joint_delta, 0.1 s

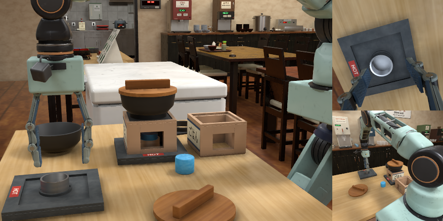R joints -5 57 -18 62 17 63 87, 671 -51 86, 1 0 -100, -98 18 -1, 74. Torso joints 310. Base. Camera 773 691 332, -38 -90 -22, -92 39 -1

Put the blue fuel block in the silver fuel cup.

R498484498523498496496500 B500500500
